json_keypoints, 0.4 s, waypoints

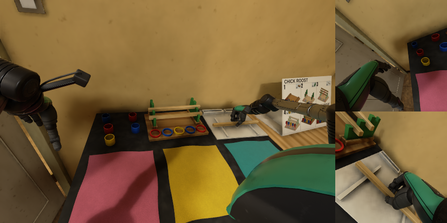R 380 -769 828, 1 -7 -100, 96 -27 3, 11, tips 16 32 125, 21 59 126, 4 57 125, -13 54 123, -27 53 109. L 538 -14 1006, 0 0 -100, -100 0 0, 96, tips 15 12 123, 21 -106 124, 4 -106 125, -13 -107 122, -28 -104 102. Base. Head -38 28. Camera 134 -56 1300, 62 -54 -56, -61 -79 9
{"right": {"points": [378.5, -759.7, 948.1, 364.8, -764.4, 828.0, 394.5, -772.8, 828.9], "thumb": [15.6, 31.8, 124.8], "index": [21.2, 58.6, 126.3], "middle": [3.7, 56.9, 125.1], "ring": [-12.5, 53.7, 122.5], "little": [-27.2, 53.4, 109.1]}, "left": {"points": [538.3, -13.7, 1126.3, 480.3, -13.7, 1006.4, 596.3, -13.7, 1006.3], "thumb": [15.0, 12.0, 123.1], "index": [21.1, -105.7, 124.2], "middle": [4.0, -106.2, 125.3], "ring": [-12.6, -106.9, 121.5], "little": [-28.1, -104.4, 102.2]}, "base": [0.0, 0.0, 0.000], "head": [-0.662, 0.490]}

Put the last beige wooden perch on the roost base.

{"right": {"points": [380.4, -759.6, 967.6, 371.8, -765.8, 847.7, 391.1, -771.2, 848.2], "thumb": [17.2, 52.4, 117.8], "index": [20.8, 47.4, 122.7], "middle": [4.1, 54.1, 123.3], "ring": [-12.0, 50.3, 120.8]}, "left": {"points": [538.4, -13.8, 1126.3, 480.4, -13.8, 1006.3, 596.4, -13.8, 1006.2]}, "base": [0.0, 0.2, 0.000]}
